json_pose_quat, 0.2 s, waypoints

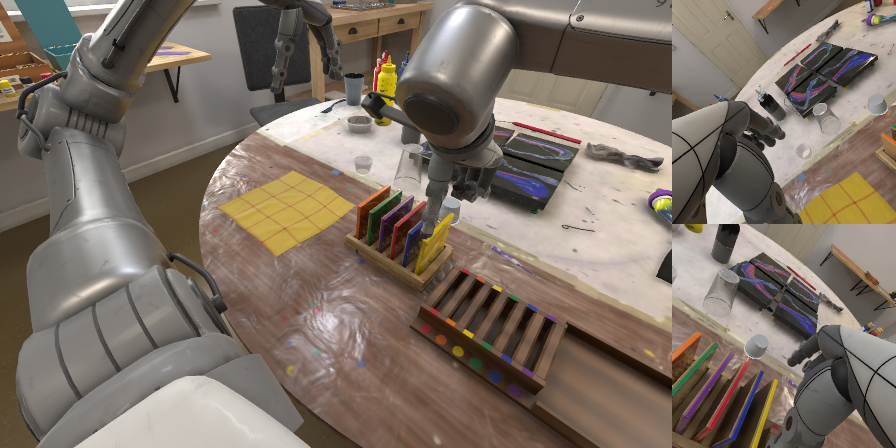R 474 226 132, 0 0 -100, 100 4 0, 74, tips 9 -10 133, 17 112 134, 7 47 81, -11 43 71. L 444 507 262, 0 0 -100, -100 0 0, 104, tips 9 10 133, 25 -112 135, 7 -113 135, -11 -113 131. Base. Head 48 40. Camera 110 67 412, 51 56 -65, 74 -67 0
{"right": {"position": [0.474, 0.226, 0.132], "rotation": [0.001, 0.693, 0.721, 0.000], "gripper": 0.074, "thumb": [0.009, -0.010, 0.133], "index": [0.017, 0.112, 0.134], "middle": [0.007, 0.047, 0.081], "ring": [-0.011, 0.043, 0.071]}, "left": {"position": [0.444, 0.507, 0.262], "rotation": [0.001, 0.707, -0.707, 0.000], "gripper": 0.104, "thumb": [0.009, 0.010, 0.133], "index": [0.025, -0.112, 0.135], "middle": [0.007, -0.113, 0.135], "ring": [-0.011, -0.113, 0.131]}, "base": [0.000, 0.000, 0.000], "head": [0.839, 0.706]}

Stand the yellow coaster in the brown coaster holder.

{"right": {"position": [0.473, 0.230, 0.121], "rotation": [0.000, 0.693, 0.721, 0.002], "gripper": 0.073, "middle": [0.006, 0.047, 0.081]}, "left": {"position": [0.444, 0.507, 0.263]}}
